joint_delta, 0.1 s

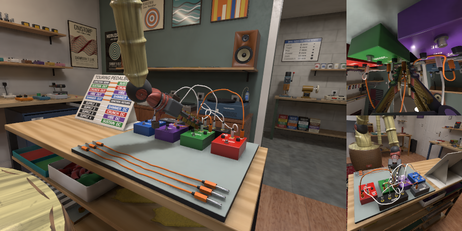R joints -23 36 23 101 -123 49 161, 748 110 87, 81 -35 -47, 39 92 0, 11. Torso joints 253. Camera 120 -207 253, 81 55 -20, 57 -82 4

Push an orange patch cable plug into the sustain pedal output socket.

R498505485512501501501515
